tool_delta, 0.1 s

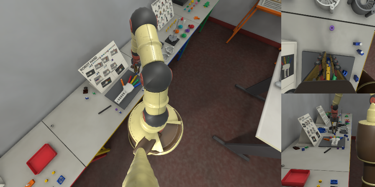R -33 909 650, 0 100 1, 90 0 -43, 14. Camera 974, 0 91 40, 100 0 0

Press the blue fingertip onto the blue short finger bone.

R480526499499499521486
